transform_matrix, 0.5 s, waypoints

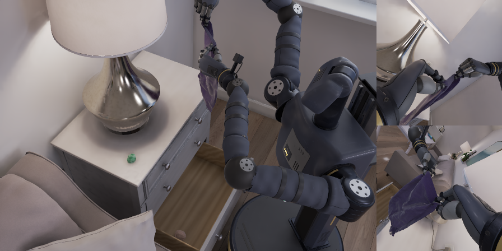R 264 -552 1148, 27 -2 -96, 62 77 16, 0, tips 19 51 120, 28 57 126, 5 40 119, -10 42 56, -22 42 51. L 279 -412 1124, -41 -91 -10, -91 42 -9, 0, tips 14 -39 125, 24 -48 125, 7 -50 126, -10 -43 56, -22 -42 51. Camera 692 661 2007, -19 -63 -75, -96 28 1
right matrix: -0.735 0.622 0.271 0.264 0.641 0.767 -0.024 -0.552 -0.223 0.156 -0.962 1.148; gripper: 0.000; thumb: 0.019 0.051 0.120; index: 0.028 0.057 0.126; middle: 0.005 0.040 0.119; ring: -0.010 0.042 0.056; little: -0.022 0.042 0.051
left matrix: -0.119 -0.905 -0.408 0.279 -0.056 0.416 -0.908 -0.412 0.991 -0.086 -0.100 1.124; gripper: 0.000; thumb: 0.014 -0.039 0.125; index: 0.024 -0.048 0.125; middle: 0.007 -0.050 0.126; ring: -0.010 -0.043 0.056; little: -0.022 -0.042 0.051

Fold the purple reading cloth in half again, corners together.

right matrix: -0.670 0.681 0.295 0.262 0.700 0.712 -0.053 -0.566 -0.246 0.171 -0.954 1.126; thumb: 0.020 0.071 0.109; index: 0.020 0.036 0.117; middle: 0.004 0.036 0.116; little: -0.021 0.042 0.051
left matrix: -0.136 -0.889 -0.437 0.279 -0.079 0.449 -0.890 -0.426 0.988 -0.087 -0.131 1.134; thumb: 0.020 -0.076 0.107; index: 0.018 -0.032 0.117; middle: 0.005 -0.032 0.116; ring: -0.010 -0.044 0.055
